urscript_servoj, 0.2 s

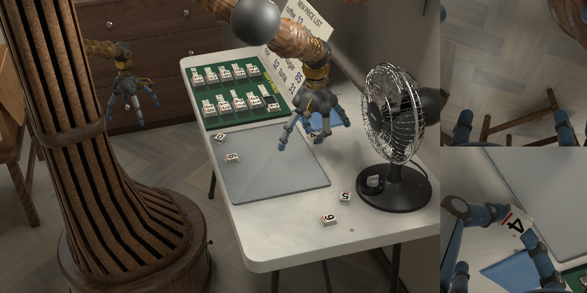R joints 68 72 -126 94 65 -58 -50, 556 -432 803, 0 0 -100, 2 100 0, 30, tips 0 -25 177, 117 0 177, 0 25 178, -122 0 175. L joints -1 -30 23 89 13 -62 65, 198 419 567, 0 0 -100, 0 -100 0, 195, tips 0 110 179, 110 0 179, 0 -110 179, -110 0 179. Torso joints 508. Base. Camera -242 -1572 1774, 31 75 -58, 90 -44 -8
servoj([1.1931, 1.2486, -2.1967, 1.6411, 1.1329, -1.0061, -0.8676]) # right
rq_move(216) # right
set_thumb([0.000, -0.025, 0.177]) # right
set_index([0.117, 0.000, 0.177]) # right
set_middle([0.000, 0.025, 0.178]) # right
set_ring([-0.122, 0.000, 0.175]) # right
servoj([-0.0235, -0.5240, 0.4099, 1.5582, 0.2268, -1.0817, 1.1264]) # left
rq_move(0) # left
set_thumb([0.000, 0.110, 0.179]) # left
set_index([0.110, 0.000, 0.179]) # left
set_middle([0.000, -0.110, 0.179]) # left
set_ring([-0.110, 0.000, 0.179]) # left
set_torso([0.508])
set_base([0.000, 0.000, 0.0000])

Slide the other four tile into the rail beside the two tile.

servoj([1.2027, 1.2228, -2.1737, 1.6747, 1.0961, -1.0499, -0.6873]) # right
rq_move(235) # right
set_thumb([0.000, -0.008, 0.168]) # right
set_index([0.116, 0.000, 0.177]) # right
set_middle([0.001, -0.002, 0.162]) # right
set_ring([-0.121, 0.000, 0.175]) # right
